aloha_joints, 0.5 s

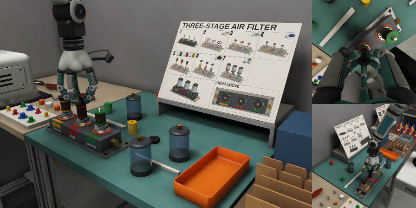R joints -13 18 140 0 22 -164, 382 77 133, 0 0 -100, -100 6 0, 30, tips 0 -23 146, 22 -7 146, 13 19 146, -14 19 146, -22 -7 146. Torso joints 805. Base. Camera -79 -615 391, 72 61 -33, 64 -77 -3
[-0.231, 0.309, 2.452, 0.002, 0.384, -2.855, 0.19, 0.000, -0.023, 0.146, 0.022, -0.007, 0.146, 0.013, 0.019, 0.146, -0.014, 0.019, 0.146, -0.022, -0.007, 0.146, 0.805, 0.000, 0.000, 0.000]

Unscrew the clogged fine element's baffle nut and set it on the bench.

[-0.217, 0.265, 2.446, 0.002, 0.434, -2.744, 0.10, 0.000, -0.010, 0.140, 0.005, -0.004, 0.137, 0.004, 0.004, 0.137, -0.001, 0.004, 0.136, -0.007, -0.001, 0.138, 0.805, 0.000, 0.000, 0.001]
